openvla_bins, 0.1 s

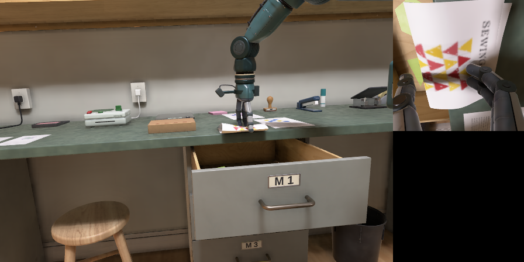R 152 -23 774, 4 97 25, -10 -25 96, 68, tips 0 -66 121, 10 16 123, -10 16 123. Camera 336, -5 -98 -18

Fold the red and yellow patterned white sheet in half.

128 129 129 126 129 128 165 128 128 128 128 128 128 128 128 128
